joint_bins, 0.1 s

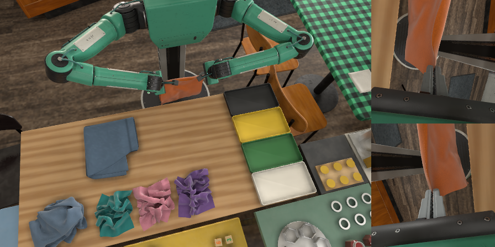R joints 106 47 -122 133 -59 60 -18, 302 -141 171, -49 26 -83, 86 0 -51, 3. L joints 88 40 -101 130 -67 68 -4, 303 75 171, -50 -25 -83, -86 0 52, 3. Torso joints 656. Base. Camera 1034 -239 1293, -39 13 -91, 25 97 3

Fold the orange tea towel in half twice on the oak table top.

128 128 128 128 128 128 128 7 128 128 128 128 128 128 128 8 128 128 128 128
